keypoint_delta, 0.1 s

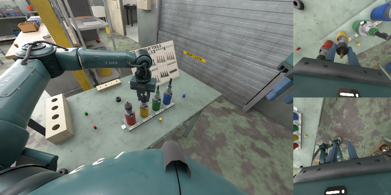R 391 215 209, 0 100 0, 95 -1 -32, 31. L -15 386 366, 0 100 0, 98 0 -20, 34. Base. Head 12 46. Camera 1319, 0 72 70, 100 0 0

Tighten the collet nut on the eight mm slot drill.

R500500500 L500501501482500483519500517 B500500500 E500500
